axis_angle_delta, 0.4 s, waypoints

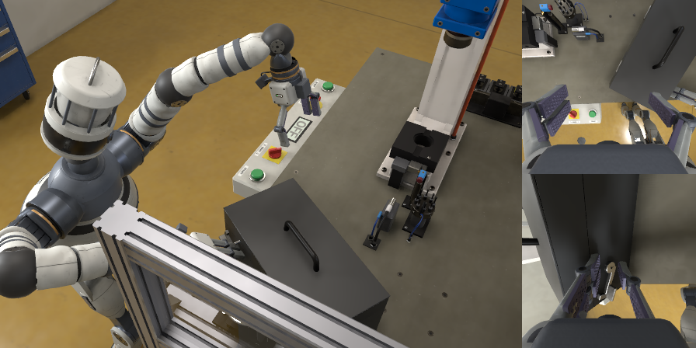R 425 39 113, 36 62 -69, -35 -60 -72, 30. L 467 299 350, 29 -1 -96, -4 -100 0, 120. Camera 826 -497 1138, -34 58 -74, 86 50 0

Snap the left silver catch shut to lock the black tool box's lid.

right position: -2.9 -0.9 -0.5; rotation: 0.23 0.95 -0.23 2.2
left position: 0.0 0.0 0.0; rotation: -0.09 0.98 0.16 0.1; gripper: 12.0
